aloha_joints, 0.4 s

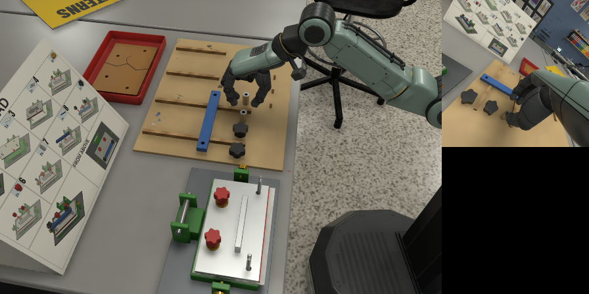R joints 18 4 115 1 -80 0, 580 -141 1009, 5 0 -100, 95 -30 5, 31, tips 19 31 149, 31 81 150, 8 81 150, -13 48 79. Torso joints 784. Base. Camera 669 587 1705, -2 -64 -77, -100 4 0
[0.322, 0.077, 2.012, 0.020, -1.391, -0.008, 0.27, 0.019, 0.031, 0.149, 0.031, 0.081, 0.150, 0.008, 0.081, 0.150, -0.013, 0.048, 0.079, 0.784, 0.000, 0.000, 0.000]

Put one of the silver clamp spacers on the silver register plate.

[0.534, 0.102, 1.949, 0.216, -1.376, -0.294, 0.27, 0.019, 0.031, 0.149, 0.031, 0.081, 0.150, 0.008, 0.081, 0.150, -0.013, 0.049, 0.079, 0.784, 0.000, 0.000, 0.000]
